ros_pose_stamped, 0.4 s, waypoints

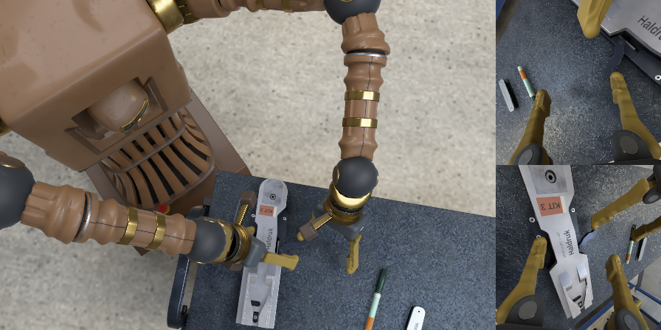R 521 98 714, 30 43 -85, 84 30 45, 99. L 590 192 697, 37 -39 -84, -92 -31 -25, 100. Camera 552 44 1611, -21 13 -97, 57 82 -2
right_pose: {position: {x: 0.5210, y: 0.0983, z: 0.7136}, orientation: {x: 0.526, y: 0.806, z: 0.272, w: 0.009}}
right_gripper: {position: 0.0993}
left_pose: {position: {x: 0.5896, y: 0.1924, z: 0.6973}, orientation: {x: 0.762, y: -0.584, z: 0.277, w: 0.047}}
left_gripper: {position: 0.1000}

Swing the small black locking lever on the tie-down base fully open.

right_pose: {position: {x: 0.5211, y: 0.0980, z: 0.7055}, orientation: {x: 0.522, y: 0.807, z: 0.277, w: 0.013}}
right_gripper: {position: 0.1000}
left_pose: {position: {x: 0.5961, y: 0.1910, z: 0.6972}, orientation: {x: 0.761, y: -0.584, z: 0.280, w: 0.045}}
